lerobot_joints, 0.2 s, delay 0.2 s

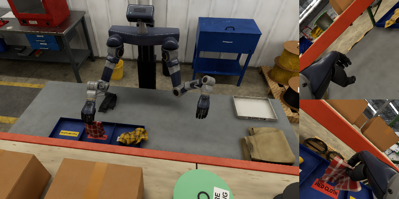R joints 30 42 -30 91 18 -72 6, 636 -253 184, 30 0 -95, 95 1 30, 1, tips 15 43 122, 21 59 125, 5 59 125, -13 55 122, -27 57 109. L joints 42 34 10 97 35 -103 -46, 459 445 156, 16 -3 -99, -97 20 -16, 40, tips 15 -20 125, 21 -75 126, 4 -75 125, -13 -75 122, -28 -77 110. Torso joints 591. Base. Camera 1391 246 1183, -71 -11 -70, -13 99 -2
{"right_j1.pos": 29.7, "right_j2.pos": 41.7, "right_j3.pos": -29.5, "right_j4.pos": 91.4, "right_j5.pos": 17.7, "right_j6.pos": -72.5, "right_j7.pos": 6.4, "right_grip.pos": 1, "right_thumb_x.pos": 15.0, "right_thumb_y.pos": 43.4, "right_thumb_z.pos": 121.8, "right_index_x.pos": 20.6, "right_index_y.pos": 58.7, "right_index_z.pos": 124.5, "right_middle_x.pos": 4.5, "right_middle_y.pos": 59.1, "right_middle_z.pos": 125.0, "right_ring_x.pos": -12.9, "right_ring_y.pos": 54.8, "right_ring_z.pos": 121.7, "right_little_x.pos": -27.4, "right_little_y.pos": 57.2, "right_little_z.pos": 109.3, "left_j1.pos": 41.7, "left_j2.pos": 34.4, "left_j3.pos": 10.4, "left_j4.pos": 97.1, "left_j5.pos": 35.4, "left_j6.pos": -103.4, "left_j7.pos": -46.1, "left_grip.pos": 42, "left_thumb_x.pos": 14.8, "left_thumb_y.pos": -19.5, "left_thumb_z.pos": 124.5, "left_index_x.pos": 21.2, "left_index_y.pos": -74.7, "left_index_z.pos": 125.6, "left_middle_x.pos": 4.2, "left_middle_y.pos": -74.7, "left_middle_z.pos": 125.4, "left_ring_x.pos": -12.7, "left_ring_y.pos": -74.6, "left_ring_z.pos": 121.9, "left_little_x.pos": -27.6, "left_little_y.pos": -76.6, "left_little_z.pos": 109.5, "t1.pos": 590.7, "forward.pos": 0.0, "left.pos": 0.0, "turn_left.pos": 0.0}

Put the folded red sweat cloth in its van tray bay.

{"right_j1.pos": 28.4, "right_j2.pos": 42.7, "right_j3.pos": -29.4, "right_j4.pos": 86.8, "right_j5.pos": 16.9, "right_j6.pos": -69.3, "right_j7.pos": 6.8, "right_grip.pos": 0, "right_thumb_x.pos": 17.1, "right_thumb_y.pos": 57.0, "right_thumb_z.pos": 115.8, "right_index_x.pos": 20.3, "right_index_y.pos": 49.7, "right_index_z.pos": 121.3, "right_middle_x.pos": 4.7, "right_middle_y.pos": 54.0, "right_middle_z.pos": 122.8, "right_ring_x.pos": -12.9, "right_ring_y.pos": 55.4, "right_ring_z.pos": 121.7, "right_little_x.pos": -27.4, "right_little_y.pos": 57.2, "right_little_z.pos": 109.3, "left_j1.pos": 41.7, "left_j2.pos": 34.3, "left_j3.pos": 10.4, "left_j4.pos": 97.2, "left_j5.pos": 35.5, "left_j6.pos": -103.5, "left_j7.pos": -46.1, "left_grip.pos": 42, "left_thumb_x.pos": 14.9, "left_thumb_y.pos": -19.4, "left_thumb_z.pos": 124.5, "left_index_x.pos": 21.2, "left_index_y.pos": -74.6, "left_index_z.pos": 125.6, "left_middle_x.pos": 4.3, "left_middle_y.pos": -74.8, "left_middle_z.pos": 125.4, "left_ring_x.pos": -12.7, "left_ring_y.pos": -74.3, "left_ring_z.pos": 121.8, "left_little_x.pos": -27.6, "left_little_y.pos": -76.3, "left_little_z.pos": 109.5, "t1.pos": 590.8, "forward.pos": 0.0, "left.pos": 0.1, "turn_left.pos": 0.0}
